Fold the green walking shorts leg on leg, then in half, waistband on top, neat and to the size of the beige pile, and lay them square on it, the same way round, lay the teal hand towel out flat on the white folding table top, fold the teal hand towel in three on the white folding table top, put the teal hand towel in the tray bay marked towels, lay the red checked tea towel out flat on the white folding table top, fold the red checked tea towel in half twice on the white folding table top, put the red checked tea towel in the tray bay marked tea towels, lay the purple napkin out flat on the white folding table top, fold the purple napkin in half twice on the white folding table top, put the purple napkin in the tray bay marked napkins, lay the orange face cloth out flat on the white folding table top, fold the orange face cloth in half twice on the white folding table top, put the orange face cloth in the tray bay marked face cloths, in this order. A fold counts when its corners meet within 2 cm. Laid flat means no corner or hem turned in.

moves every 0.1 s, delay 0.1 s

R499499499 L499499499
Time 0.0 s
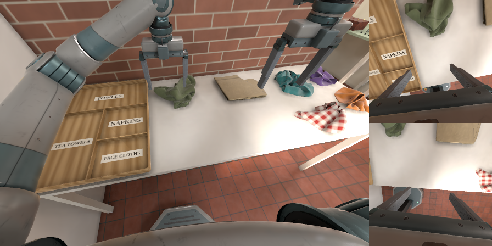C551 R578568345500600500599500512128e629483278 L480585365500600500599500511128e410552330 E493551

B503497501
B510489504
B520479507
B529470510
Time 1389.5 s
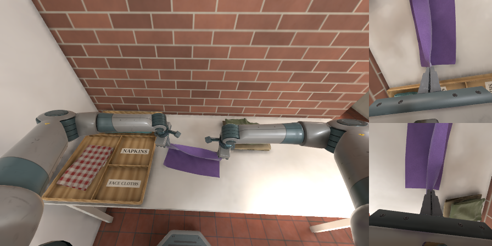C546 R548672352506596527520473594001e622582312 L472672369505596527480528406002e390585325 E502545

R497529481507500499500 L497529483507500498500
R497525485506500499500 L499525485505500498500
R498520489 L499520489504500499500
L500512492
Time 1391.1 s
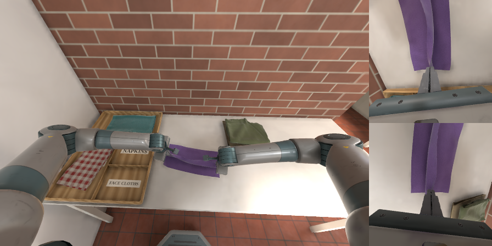C546 R547684345507593537519463591001e621594308 L471685363508593536481537409002e387596320 E502545

hold
hold
hold
hold
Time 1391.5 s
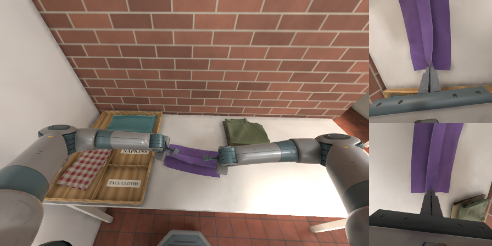C546 R547684345507593537519463591001e621594308 L471685363508593536481537409002e388596320 E502545

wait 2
R499502494501500500500 L499502495501500499500
R498506488e498505499 L497506491502500499500
R497511482502499499500 L496511486504500499500
R495514479503499499500 L495514484505500499500
R495515479503498499500 L495515483505500499500
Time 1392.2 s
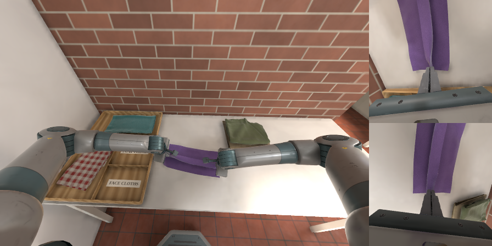C546 R546687342508592538519462590001e620596307 L470687360508592538481539410002e386598317 E502545

R495515480 L495515484504500499500
R496515482502498500500 L495514486503500499500
R496515485 L496513487503500499500e497509493
R497513488502499500500 L498511490503500500500e499507495
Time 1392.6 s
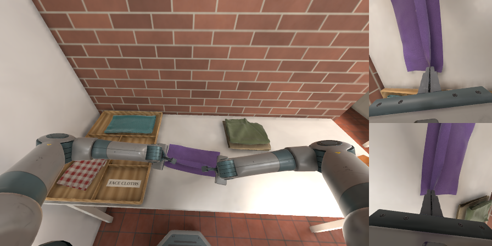C546 R545692336507591540517459590001e619601305 L469692356509590542481543412002e384603314 E502545

R498509492 L499508493
hold
R500502497
L500500498
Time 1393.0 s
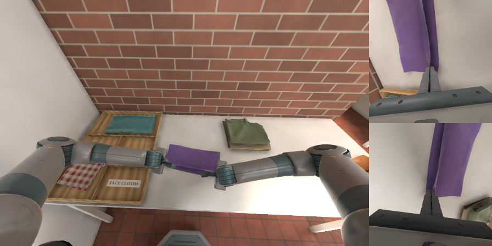C546 R544695334507591542516458589001e619604304 L469694354509589544481545413002e384604313 E502545

hold
hold
hold
hold
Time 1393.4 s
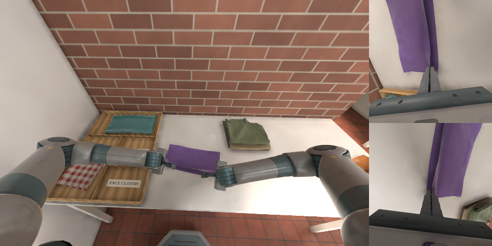C546 R544695334507591542516458589001e619604304 L469695354509589544481545413002e384604313 E502545

hold
hold
hold
hold
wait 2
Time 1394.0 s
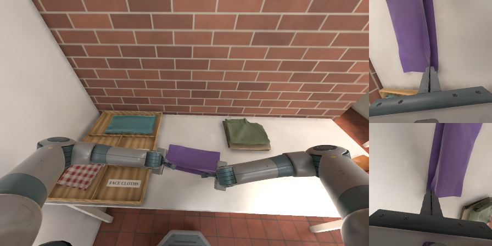C546 R544695334507591542516458589001e619604304 L469695354509589544481545413002e384604313 E502545

hold
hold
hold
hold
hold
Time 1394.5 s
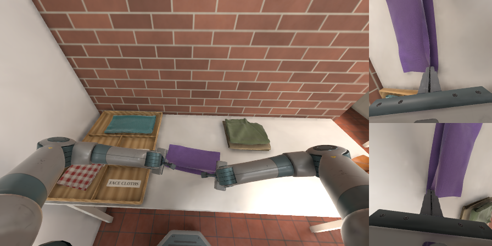C546 R544695334507591542516458589001e619604304 L469695354509589544481545413002e384604313 E502545

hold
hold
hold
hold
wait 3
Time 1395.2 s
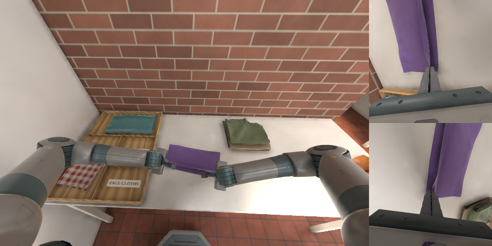C546 R544695334507591542516458589001e619604304 L469695354509589544481545413002e384604313 E502545

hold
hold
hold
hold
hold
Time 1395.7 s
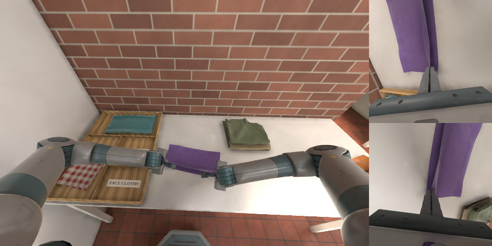C546 R544695334507591542516458589001e619604304 L469695354509589544481545413002e384604313 E502545

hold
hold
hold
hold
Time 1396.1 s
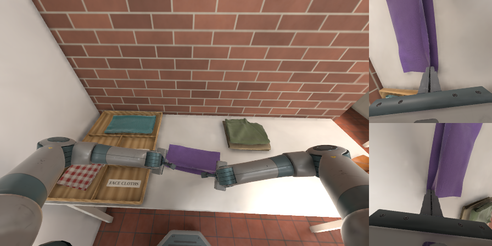C546 R544695334507591542516458589001e619604304 L469695354509589544481545413002e384604313 E502545

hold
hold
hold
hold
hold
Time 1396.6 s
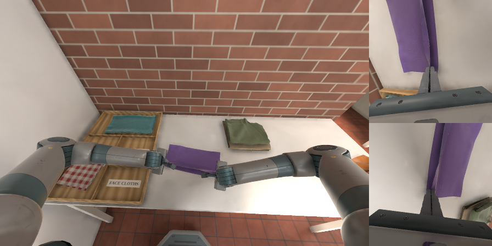C546 R544695334507591542516458589001e619604304 L469695354509589544481545413002e384604313 E502545

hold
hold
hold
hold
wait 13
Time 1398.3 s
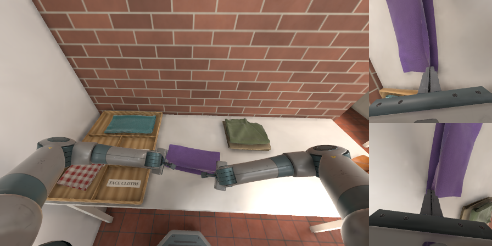C546 R544695334507591542516458589001e619604304 L469695354509589544481545413002e384604313 E502545

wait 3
R500499498
R499499496 L499499498
R499498493 L499498496
R499497492 L499497494
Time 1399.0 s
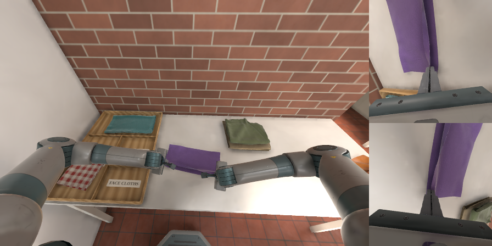C546 R544695333507591542516458589001e619604304 L468695353509589544481545413002e384604312 E502545

R499497492 L499497493
R500497494 L499498494
hold
hold
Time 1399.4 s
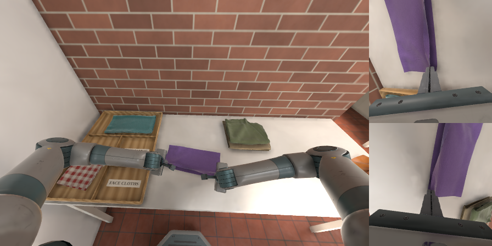C546 R544694331507591542516458589001e619604303 L468694352509589544481545413002e383604312 E502545

hold
hold
hold
hold
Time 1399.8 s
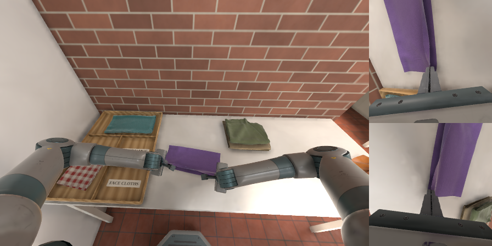C546 R544694331507591542516458589001e619604303 L468694352509589544481545413002e383604312 E502545

L500498499
hold
hold
L500499499
hold
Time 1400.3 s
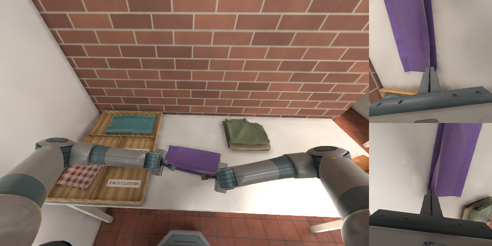C546 R544694331507591542516458589001e619604303 L468694352509589544481545413002e383604312 E502545

hold
hold
hold
hold
hold
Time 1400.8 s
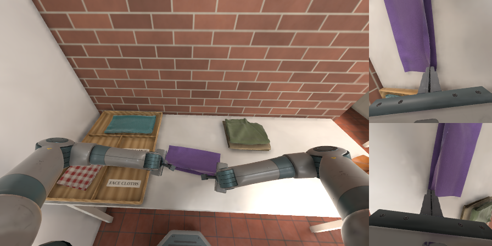C546 R544694331507591542516458589001e619604303 L468694352509589544481545413002e383604312 E502545

hold
R499498494500500500517 L498497495500500499516
R498496489499500500529 L497495491499500500528
R498493486494500501500 L497492488493500501500
R499489487487500502500e505482508 L497489488486500503500
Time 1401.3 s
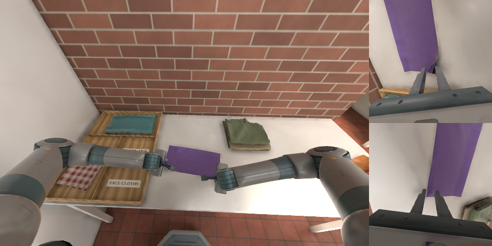C546 R544694329507591541516458589030e619605303 L468693350509590544481545412030e382604311 E502545

R500481491482500503500e507470513 L499481491481500504500
R500473496480500503500 L500475494478500505500
R500469499482500504500 L501471498480500504500
R500469499485500503500 L501472500483500504500
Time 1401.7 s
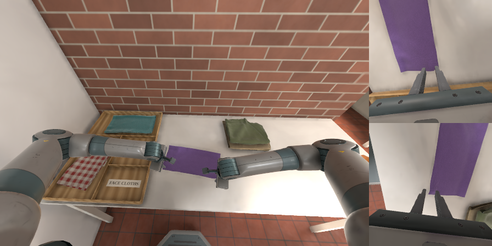C546 R544688327505597524517475595030e621598306 L467688348505596526480526406030e383598316 E502545

R499477499 L501479500
hold
hold
R500498499499500500500 L500497499499500500500
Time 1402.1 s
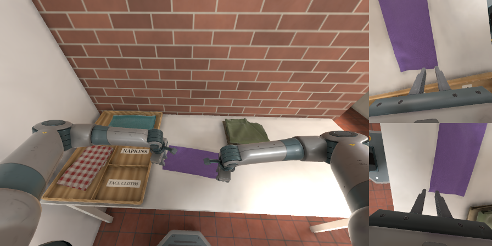C546 R543681327502599514518486597030e622590308 L467682348503599514479514403030e386591321 E502545

hold
hold
hold
L504502508499500500492
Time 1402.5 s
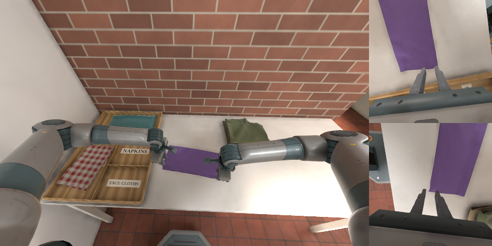C546 R544681327502599514518486597030e623590308 L467682348503599514479514403030e386590321 E502545

L508505518498500500480
L513510530496500501500
L516513537495500501490
L517517539494500501500
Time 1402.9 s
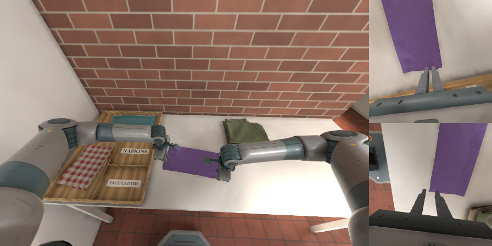C546 R544681327502599514518486597030e623590308 L470684354502599511479511403000e390591323 E502545

L516520537494500501500
L513524534495500501500
L510526532495500501500
L507523529496500501500e536509508
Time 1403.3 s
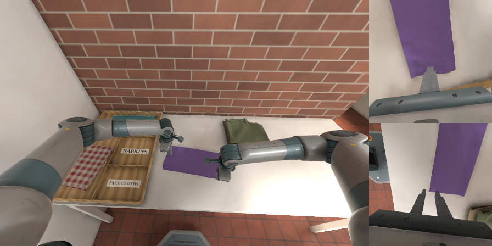C546 R544681327502599514518486597030e622590308 L475691366501600504479504402000e401593327 E502545

R499499499 L506518525497500501500
L505511521
L505505517
L503501516
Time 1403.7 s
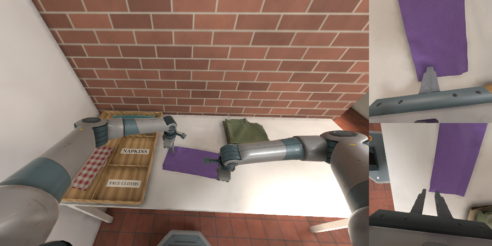C546 R543682327502599514518486597030e622590308 L477697374500600500479500402000e411596329 E502545

L503500515
L502500516
L503500517
L504499517
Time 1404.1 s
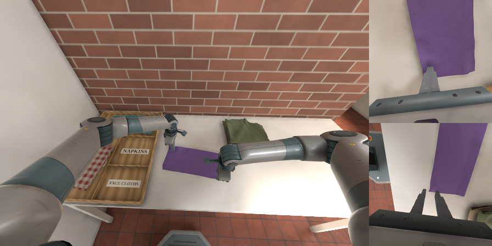C546 R543681327502599514518486597030e622590308 L478697380500600500479500402000e416597330 E502545

L503498516
L502498513
L502499510
L501499507
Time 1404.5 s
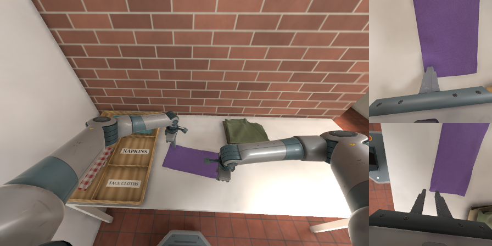C546 R543682327502599514518486597030e622590308 L479697384500600500479500402000e420597331 E502545

hold
hold
hold
hold
L499493501
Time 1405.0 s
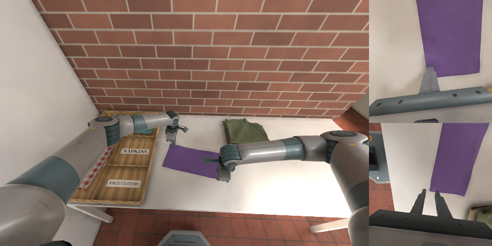C546 R543682327502599514518486597030e622590308 L479697385500600500479500402000e422597331 E502545

L499487502500500500514
L499479502500500500506
L500474498
L501470491
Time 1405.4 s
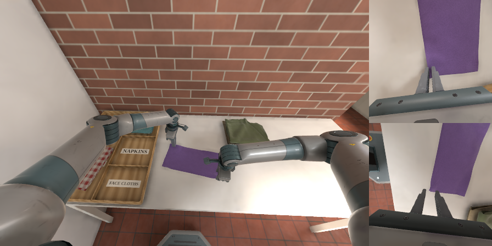C546 R543682327502599514518486597030e622590308 L479693386500600500479500402002e421595332 E502545

L503468482500500500515e484482504
L504468468e478482502
L506468458500500500513e476483501
L506471455
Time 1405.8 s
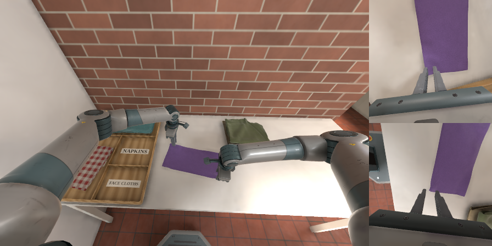C546 R543681327502599514518486597030e622590308 L480683380500600501479501402020e415590333 E502545

L505476459
L503484471
L501492483
hold
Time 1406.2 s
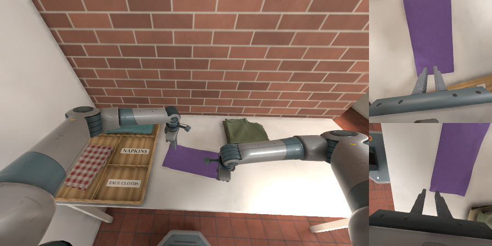C546 R543681327502599514518486597030e622590308 L482676369500600501479501402020e409586333 E502545

hold
hold
hold
B500497503
B501489511
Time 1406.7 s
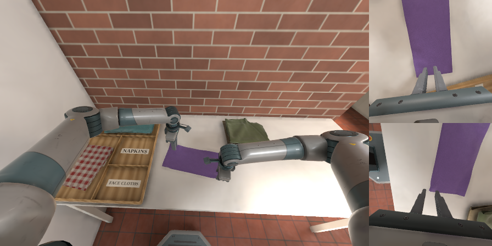C546 R543681327502599514518486597030e622590308 L482676368500600500479500402020e408585332 E502545

B503477523
B505465536
B507454546
L503499499 B508446554
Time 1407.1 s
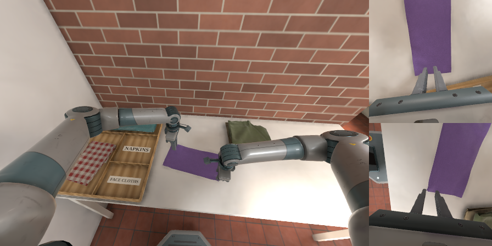C546 R544681327503599514517486597030e624590308 L483676368500600500479500402020e410586333 E502545

B509440561
B510437566
B511435567
B511436566
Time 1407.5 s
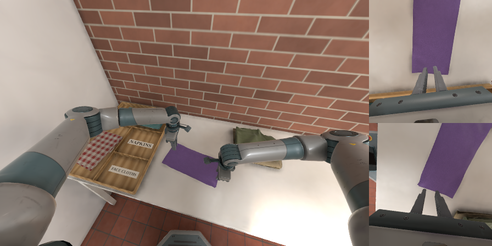C546 R543681327502599514518486597030e623590312 L482676368500600500479500402020e409586331 E502545

B510440562
B509446556
B507454548
B505463538
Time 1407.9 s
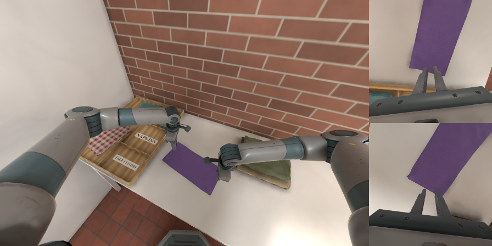C546 R543681327502599514518486597030e621590308 L482676368500600500479500402020e407586333 E502545

B503475526
B501487514
hold
hold
